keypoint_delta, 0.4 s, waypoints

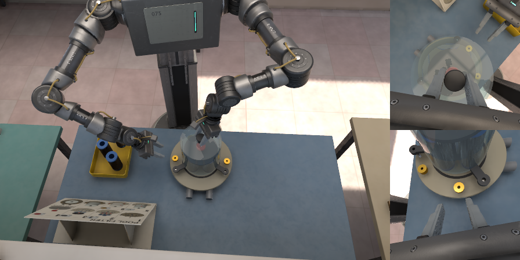R -179 1198 591, 57 82 6, 12 0 -99, 42. L -2 1057 578, -31 94 -15, -43 0 90, 37. Base. Camera 1319, -2 86 50, 100 2 0

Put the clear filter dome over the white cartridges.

R500500500 L494500505505501491498501509 B500500500
